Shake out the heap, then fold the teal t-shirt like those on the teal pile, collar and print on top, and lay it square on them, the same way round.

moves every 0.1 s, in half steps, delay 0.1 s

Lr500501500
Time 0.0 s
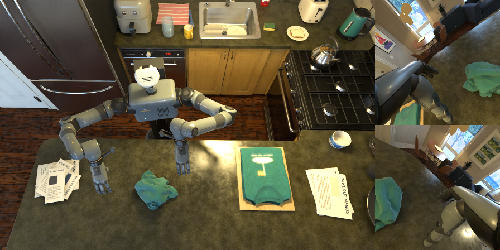C563 R392796317500600500513500401096t517487622i529606624m506607625r482607621e328787394 L487785337499600500485500599096t517513622i529394623m506393625r482393621e551778403

R498498501499500498500 L496502501500502500500t500495502i499506501m500506500r501506500
R497494503500500494500 L492506502500504500500t500489502i499511501m500512500r501512500
R493490506501502487500 L486514502500508500500i499511501m500512500r501512500
R489488507501502481500 L478520502500512500500t500489500i499510500m500512500r501511500
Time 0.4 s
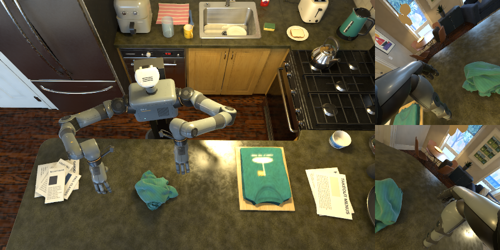C563 R391795318503600500513499401096t517487622i529606624m506607625r482607621e328787395 L486786338499600500488500599086t517505624i528403625m506402625r483402621e551778402

R488484508502502477500 L472524503500516500500t500497500i500505500m500505500r500505500
R486482508503502472500 L469526502500518500500t500497500i500504500m500504500r500504500
R486480508502502470500 L468528503500518500500i500501500m500501500
R486480508502502470500 L468530503500518500500t500487500i500506500m500504500
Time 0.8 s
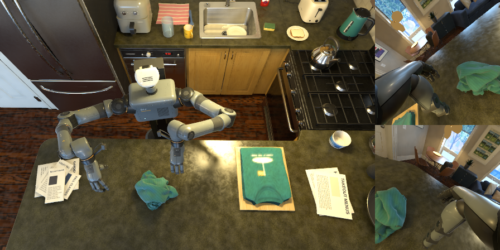C563 R389791319522598501511498401096t517487622i529606623m506607625r482607621e324787401 L479791338500600500500500600072t517499624i527410625m506410625r484410621e550781401

R484480510502502470500 L466530505500520500500t500499500i500501500m500501500
R484480510502502470500 L466530505500520500500t500495500i500504500m500502500
R486480508502502470500e488494541 L468530503500520500500t500503500i500498500m500499500
R488480508502502470500e489520522 L468530503500520500500
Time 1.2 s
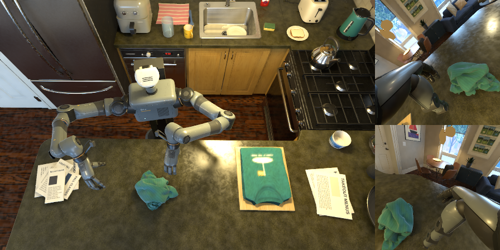C563 R387787322543590501509497400096t517487622i529606623m506607625r482607621e321785411 L472798339500600500515500599064t517493624i527414625m506412625r484411621e549785399

R486480508502502470500e489542507 L468532503501518502500
R484482509502504470500 L468532503501518502500
R484482510502504470500 L468530503500520500500
R486482510502502470500 L468530503500520500500
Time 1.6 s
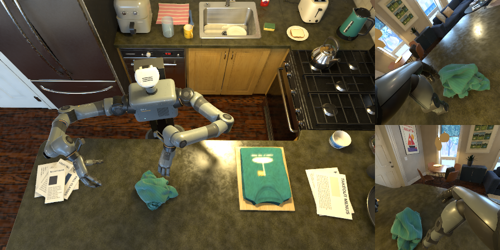C563 R384782323563578500506496400096t517487622i529606623m506607625r482607621e319792414 L465805340500600501529499596067t517495624i527412625m506411625r484411621e548789396

R486482510503500472500 L466528503498518501500
R488482509503502472500 L466530505500518500500
R488484509502502470500 L468530505500520500500
R486484510502502470500 L468530503500520500500
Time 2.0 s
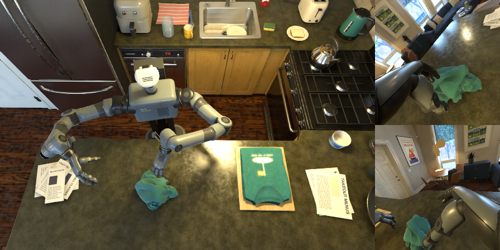C563 R382777326578562500503496400096t517487622i529606623m506607625r482607621e318803415 L457812340500600501543499590067t517495624i527412625m506411625r484411621e546792394

R486482510502502470500 L468530503500518500500
R488482509502502470500 L468530503500518500500
R488484509503502472500 L468530503500520500500
R488482509502502470500 L468530503499520502500
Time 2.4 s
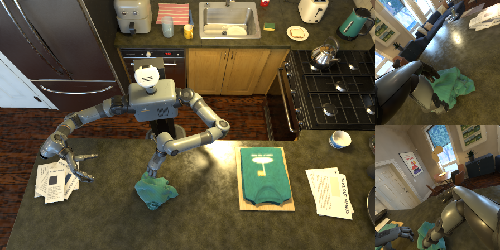C563 R379773328590543499501497400096t517487622i529606623m506607625r482607621e319813416 L450818341501600500556499583067t517495624i527412625m506411625r484411621e543796391

R488482509502502470500 L468530505501518502500
R488484509500502471500 L468530505500518500500
R490484509500502471500 L466530503500520500500
R490484509502502470500 L468530503500520500500
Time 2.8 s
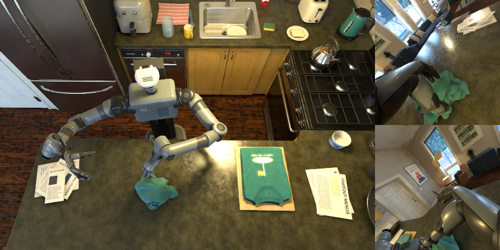C563 R377768330598521498498498400096t517487622i529606623m506607625r482607621e320822417 L442825342500600500568500574067t517495624i527412625m506411625r484411621e539801388

R490484509503502472500 L469528502500518500500
R492486508502500477500 L474524503500514500500
R494488508501500481500 L480518503499512502500
R495490505500500485500 L484514502499510502500
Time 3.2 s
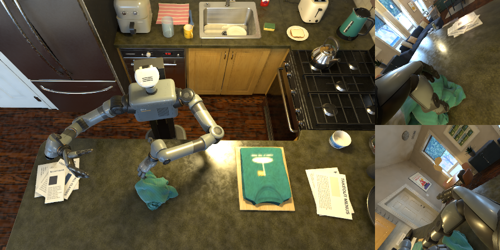C563 R375764331600502497497500400096t517487622i529606623m506607625r482607621e322829418 L436831342500600500577500564067t517495624i527412625m506411625r484411621e535804386

R499496502500500492500 L492508500500506500500
R501498502
L498500501
R500500500
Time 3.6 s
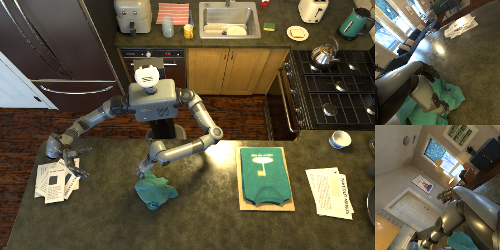C563 R374763332600496497497500400096t517487622i529606623m506607625r482607621e323832418 L434832342500600500579500561067t517495624i527412625m506411625r484411621e534806385

Lt500502500m500501500
R500500500 L501506502m500501500r500503500
L497514505500498500500t500490500i500506500m500503500
L493526506500496500500t500500499i500502500m500502500r500502500
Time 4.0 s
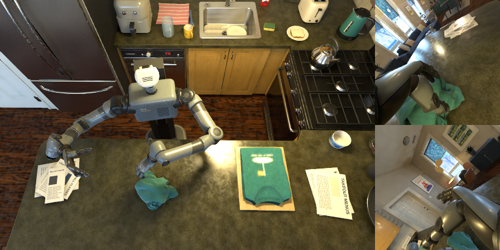C563 R374763332600497497497500400096t517487622i529606623m506607625r482607621e323832418 L434833343500600500579500562068t517496624i527412625m506412625r484413621e534806385

L490538509500496500500t500499499
L490550509500496500500
L491556506
L495560503500498500500
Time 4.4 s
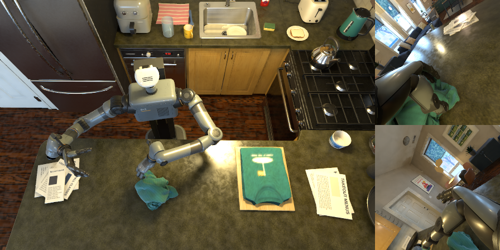C563 R374763332600497497497500400096t517487622i529606623m506607625r482607621e323832418 L432843345500600500577500564063t517493623i527414625m506414625r484414621e534809385

L496562501e498536507
L498560499
L498554499
L500542500
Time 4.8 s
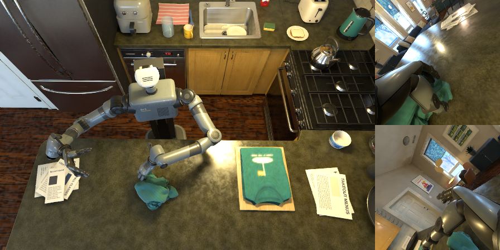C563 R374763332600497497497500400096t517487622i529606623m506607625r482607621e323832418 L431856345500600500577500564063t517493623i527414625m506414625r484414621e533816387

L500528500
L500518500
hold
hold
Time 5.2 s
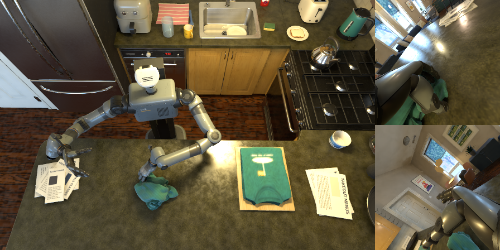C563 R374763332600497497497500400096t517487622i529606623m506607625r482607621e323832418 L431862345500600500577500564063t517493623i527414625m506414625r484414621e533819388

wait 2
Lt500496500i500502500m500503500r500503500
Lt500494500i500505500m500505500r500505500
Lm500505500
Lt500495500i500505500m500505500r500505500
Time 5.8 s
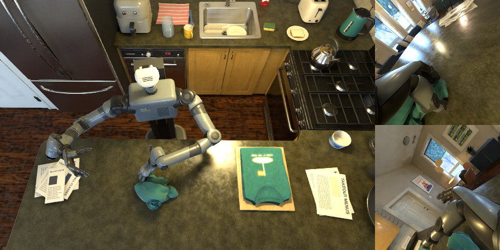C563 R374763332600497497497500400096t517487622i529606623m506607625r482607621e323832418 L431862345500600500577500564055t517489623i527417625m506417625r484417621e533819388

Lt500496500i500505500m500505500r500505500
Lt500496500i500505500m500505500r500505500
Lt500496500i500505500m500505500r500505500
Lt500496500i500505500m500505500r500505500
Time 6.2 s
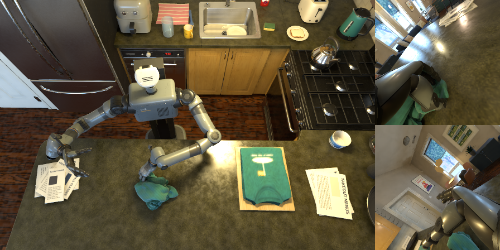C563 R374763332600497497497500400096t517487622i529606623m506607625r482607621e323832418 L431862345500600500577500564045t517484623i526423625m506423625r485423621e533819388

Li499505500m500505500r500505500
Lt500496500i499506500m500505500r500505500
Li499506500m500505500r500505500
Lt500496500i499506500m500505500r500505500
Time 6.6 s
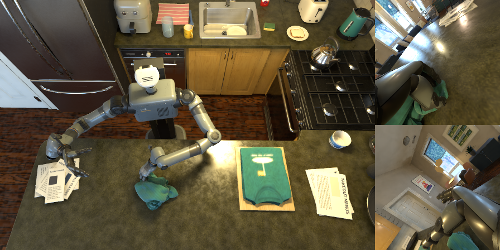C563 R374763332600497497497500400096t517487622i529606623m506607625r482607621e323832418 L431862345500600500577500564034t517480623i526430625m506429625r485429621e533819388

Lt500496500i499506500m500505500r500505500
Lt500496500i499506500m500505500r500505500
Lt500496500i499506500m500505500r500505500
Lt500496500i499506500m500505500r500505500
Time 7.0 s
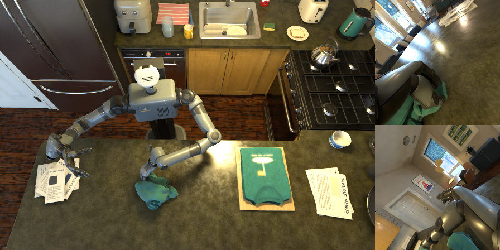C563 R374763332600497497497500400096t517487622i529606623m506607625r482607621e323832418 L431862345500600500577500564022t517475623i525438625m506436625r486435621e533819388

Lt500496500i499506500m500506500r500506500
Lt500496500i499507500m500506500r501506500
Lt500495500i499507499m500506499r501506500
Lt500495500i499507499m500506500r501506500
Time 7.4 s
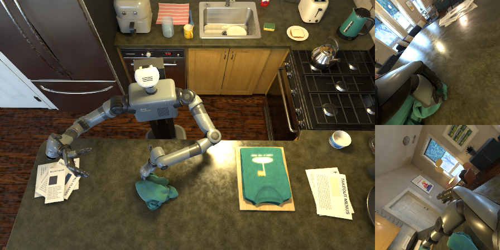C563 R374763332600497497497500400096t517487622i529606623m506607625r482607621e323832418 L431862345500600500577500564011t517471624i524445625m506443625r486441621e533819388

Lt500495500i499506499m500505500r501506499
Lt500495500m500505500r501506499
Lt500495500m500506500r501506500
Lt500495500
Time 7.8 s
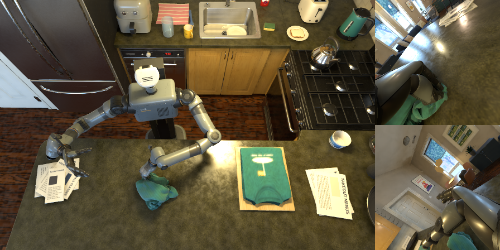C563 R374763332600497497497500400096t517487622i529606623m506607625r482607621e323832418 L431862345500600500577500564000t517465624i524452624m506449625r487448621e533819388

Lt500494500r500503500
Lt500493500
Lt500493499
Lt500491499
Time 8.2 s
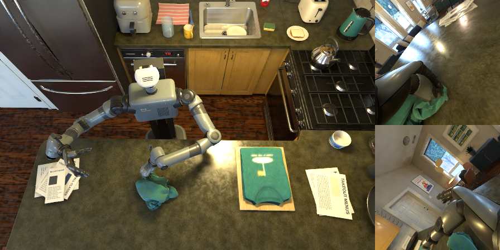C563 R374763332600497497497500400096t517487622i529606623m506607625r482607621e323832418 L431862345500600500577500564000t516462625i524451625m506452625r487452621e533819388

L502494499t501487496i499507498m500503498
L504482499499498502500t504472488i499516493m500508495
L504468499t507460477i498525487m500512492
L506454498499498502500t507460476i498526486m500513492
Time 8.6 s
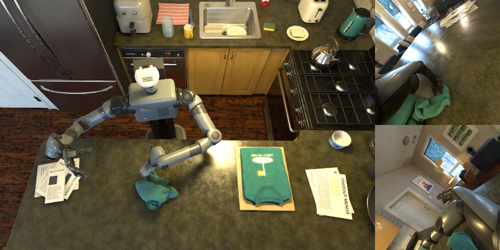C563 R374763332600497497497500400096t517487622i529606623m506607625r482607621e323832418 L431859344499600499576501565000t516457624i524450625m506452625r487452621e534818388

L508442498499496502500
L509434495499496502500
L513428494497496503500
L513428494497494503500
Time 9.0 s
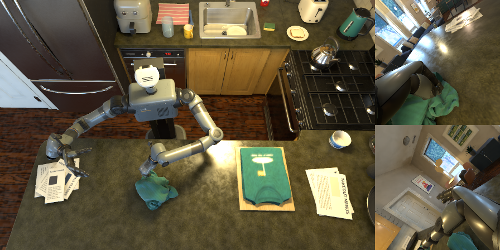C563 R374763332600497497497500400096t517487622i529606623m506607625r482607621e323832418 L433846343497600498574504567000t515455623i524450625m506452625r487452621e535813387

L513428494495494505500
L515428494493494506500t502502501i500499500m500497500r500496500
L517430493491492506500e514482507
L518430491490492509500
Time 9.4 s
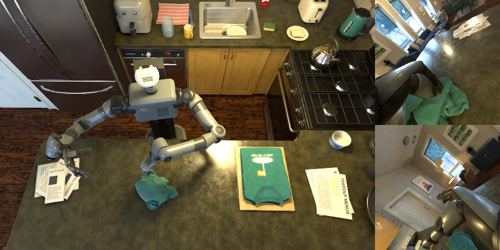C563 R374763332600497497497500400096t517487622i529606623m506607625r482607621e323832418 L436830342493600493571510570000t516457624i524448625m506450625r487450621e538806388

L518432491492492508500r500499500
L520432490491492506500t500498499i500503499m500500499
L520432490491492506500t501497499m500501499
L520430490490492509500t501491497i500506498m500502499
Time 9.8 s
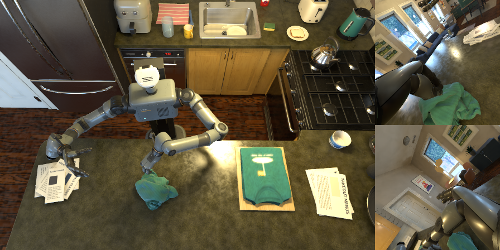C563 R374763332600497497497500400096t517487622i529606623m506607625r482607621e323832418 L440814339488598486565519573000t516458624i524447625m506449625r487448621e541802389

L522432490490492509500t502483494i499511496m500505498
L524432489491492506500t502485494i499510496m500504498
L525432487491492506500t502492497i500506498m500502499
L525434485491492506500t502494498i500505498
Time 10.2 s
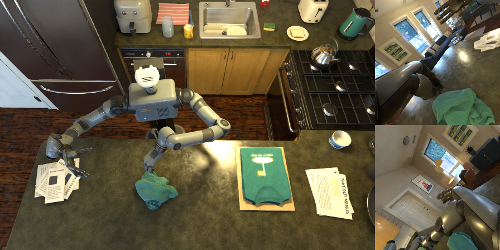C563 R374763332600497497497500400096t517487622i529606623m506607625r482607621e323832418 L445799337483596478559528576000t516456623i524448625m506449625r487448621e544796392

L525438487492492508500t502489496i499508497m500503498
L524444489491492506500t502487495i499509496m500504498
L518456491493494504500t503486494
L512468492495496503500t503484494i499510496m500505498
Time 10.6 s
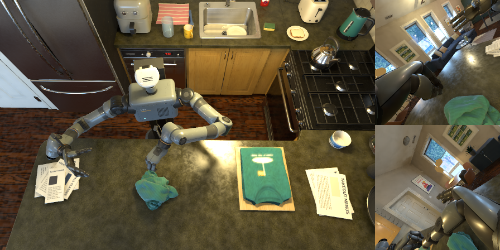C563 R374763332600497497497500400096t517487622i529606623m506607625r482607621e323832418 L450786333480593471553536577000t516456623i524448625m506449624r487448621e546792394

L507482496t503481492i499513495m500506497
L503494497t504480491i499513494
Lt503486495i499510496m500504498
Lt503486494m500505498
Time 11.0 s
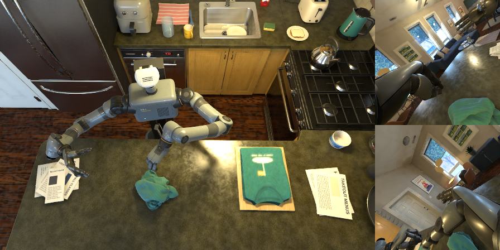C563 R374763332600497497497500400096t517487622i529606623m506607625r482607621e323832418 L451782332479593469552537577000t516455623i524448625m506449625r487448621e546791394

Lt503484493i499511495m500505497
Lt503486495i499510496m500504498
Lt503484493i499512495m500505497
Lt504481492i499513495m500506497
Lt503483493i499512495m500505497
hold
Lt503484493i499511495
Lt504482492i499512494m500506497
Lt504480491i499514494m500507497
Lt505477489i499516493m500508496
hold
Lt504481491i499513494m500507496
hold
Lt504480491i499514494
Lt505476488i499517493m500508496
hold
Lt504480491i499515494m500507497
Lt504482492i499513494m500506497
Lt504484493i499512495
Li499511495m500506497
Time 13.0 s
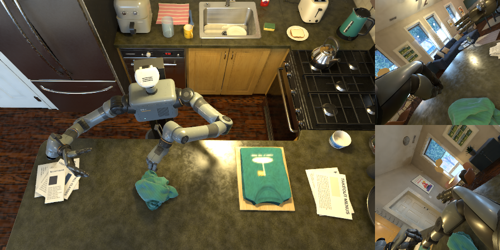C563 R374763332600497497497500400096t517487622i529606623m506607625r482607621e323832418 L451783332479593469552537577000t515454622i524448625m506448625r487448621e546791394

Lt504482492i499513494
Lt504481492m500507497
Lt504480491i499514494
hold
Lt504484493i499512495m500506497
Li499511495
hold
Li499512495
Lt504481491i499514494m500507496
hold
hold
Lt504479490i499515493
Lt505478489i499516493m500508496
hold
Lt505477489
Lt505478490
Lt504479490i499515493m500507496
Lt504482492i499513494m500507497
hold
Lt504481491i499514494m500507496
Li499514494m500507496
hold
Lt504480490i499515493m500508496
hold
Lt505479490i499516493
Lt505476487i499517492m500509495
Lt505476488
hold
Lt506475487i499518492
Lt505476488
Li499517492
Lt505479490i499516493m500508496
Lt505480490i499515493
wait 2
Lt505478490i499516493
Lt505477489
Lt505478490
Lt504483493i499513495m500507497
Lt504484493i499512495
Lt503489495i499510496m500505497
Lt503492497i499508497m500504498
Lt503488495i499510496m500505497
Lt504482492i499513494m500507497
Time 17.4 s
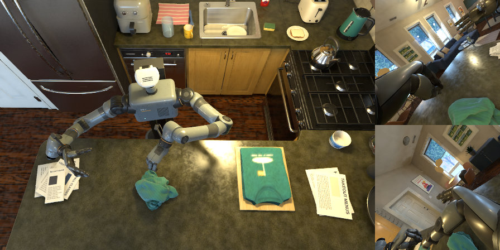C563 R374763332600497497497500400096t517487622i529606623m506607625r482607621e323832418 L451783332479593469552537577000t515454622i524448625m506449625r487448621e546791394

hold
Lt504481491i499513494
Lt504482492
Lt504481491m500507496
L499502502m500506496
L493510506502502499500t502497499i500500499m500494501r499488503
L488524509503502497500t501528504i502473503m500475503r497470503
L479540514507504494500t499543503i504461501m500458500r496461501
L472552518511508493500t501548500i504460499m500466499
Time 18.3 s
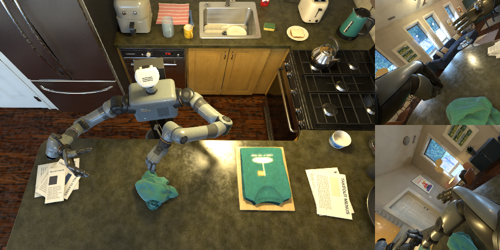C563 R374763332600497497497500400096t517487622i529606623m506607625r482607621e323832418 L450785334480593470553536577001t516458623i525441626m506440626r486435624e546791394

L468566521512510491500
L465574522511510489500m500490498r499490497
L466576522511510489500
L468578521514512490500e481532482
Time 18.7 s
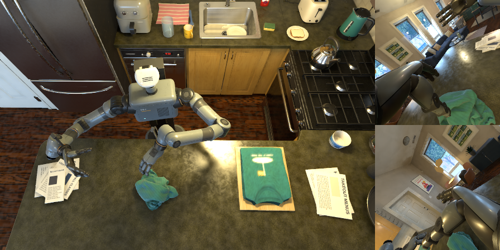C563 R374763332600497497497500400096t517487622i529606623m506607625r482607621e323832418 L443799338485597479560526576085t517504624i528402625m506405625r483406622e543794391

L472580518514512490500
L475582515513510488500
L479582514513510488500
L480582512512510491500
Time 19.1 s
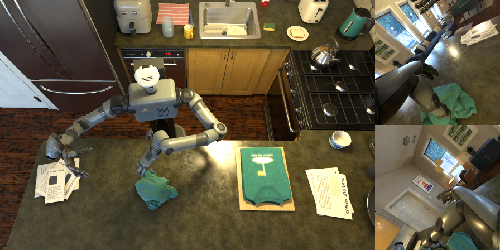C563 R374763332600497497497500400096t517487622i529606623m506607625r482607621e323832418 L437817343492599490568512572089t517506623i528401625m506401624r483401621e538800388

L484582509512510491500
L489582505510510491500
L491584505505508495500
L493584506502504499500
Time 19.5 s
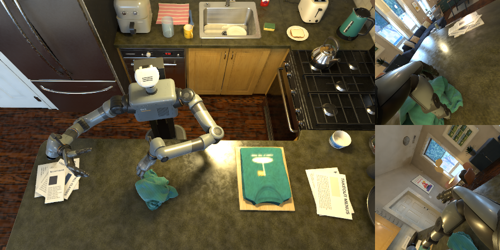C563 R374763332600497497497500400096t517487622i529606623m506607625r482607621e323832418 L434836345499600500574501567089t517506623i528401625m506401624r483401621e535807386

L495576505500504500500
L497566503
L498550501
L498534501501502502500
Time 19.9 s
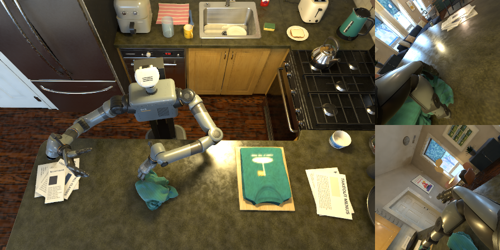C563 R374763332600497497497500400096t517487622i529606623m506607625r482607621e323832418 L432853346500600500576499565089t517506623i528401625m506401624r483401621e535814387

L500516500
L502506501
hold
hold
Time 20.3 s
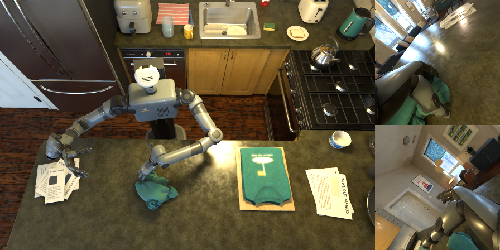C563 R374763332600497497497500400096t517487622i529606623m506607625r482607621e323832418 L432857346500600501577500564089t517506623i528401625m506401624r483401621e535816388

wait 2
L500502500
L500506500e496512501
L500510500e499512502
L500510500
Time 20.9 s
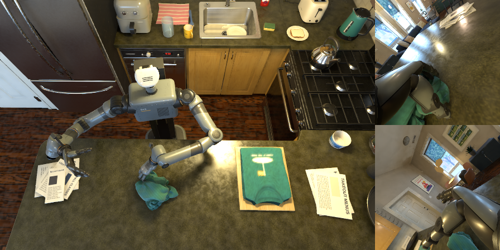C563 R374763332600497497497500400096t517487622i529606623m506607625r482607621e323832418 L432858346500600500577500564089t517506623i528401625m506401624r483401621e535817388

L500510500
L500512500
L500512500
L500512500r500500501
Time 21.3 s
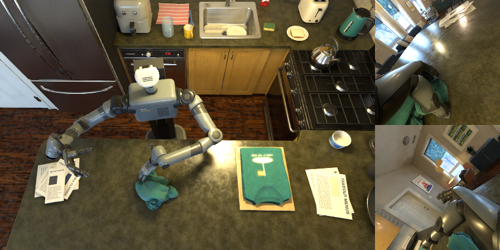C563 R374763332600497497497500400096t517487622i529606623m506607625r482607621e323832418 L432861346500600501577500564089t517506623i528401625m506401624r483401621e535818389

L500512500
L501510502
L501510502
L500512500
